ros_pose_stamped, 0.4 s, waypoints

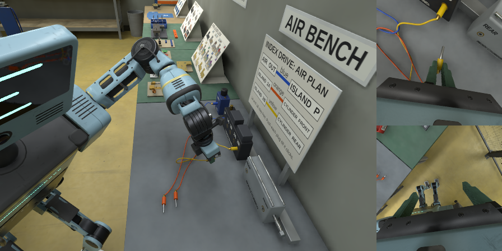R 426 -259 377, 0 0 -100, 0 -100 0, 110. L 541 392 79, 20 27 -94, 78 -63 -1, 12. Base. Camera 653 -138 672, -28 72 -64, 92 39 4
right_pose: {position: {x: 0.4258, y: -0.2589, z: 0.3774}, orientation: {x: 1.000, y: 0.000, z: 0.000, w: 0.000}}
right_gripper: {position: 0.1100}
left_pose: {position: {x: 0.5413, y: 0.3915, z: 0.0791}, orientation: {x: -0.889, y: -0.426, z: -0.152, w: 0.079}}
left_gripper: {position: 0.0122}
base: {forward: 0.0000, left: 0.0000, turn_left: 0.000}

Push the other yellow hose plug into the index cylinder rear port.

left_pose: {position: {x: 0.6091, y: 0.3698, z: 0.0680}, orientation: {x: -0.941, y: -0.292, z: -0.162, w: 0.055}}
left_gripper: {position: 0.0000}
base: {forward: -0.0001, left: 0.0000, turn_left: 0.000}
